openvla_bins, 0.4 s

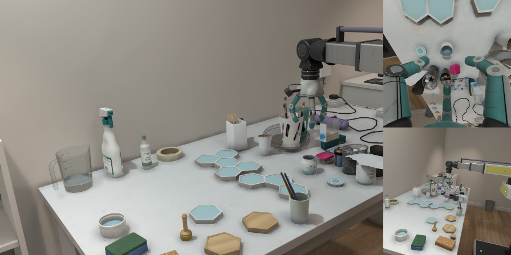R 411 -25 1367, 7 95 31, 13 -31 94, 79, tips 0 -48 146, 41 24 146, -41 24 146. Camera 615, -8 -95 -30

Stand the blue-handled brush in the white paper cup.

121 135 107 126 122 120 127 128 131 128 124 126 128 131 126 128
